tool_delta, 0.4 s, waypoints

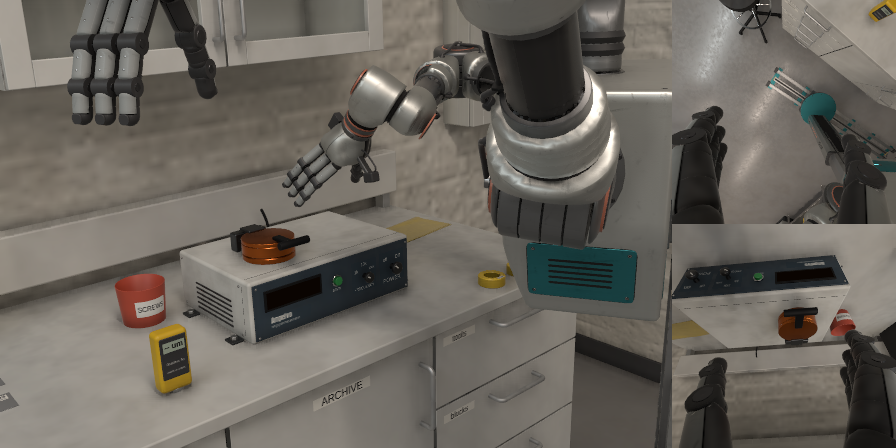R -35 332 1352, -41 76 51, -78 0 -63, 126, tips 0 -75 145, 23 74 147, 0 74 147, -23 73 147. L -158 71 651, 0 100 0, 38 0 92, 126, tips 0 76 145, 23 -74 147, 0 -74 147, -23 -74 147. Base. Camera 639, -1 29 96, 100 5 0

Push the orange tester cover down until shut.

done
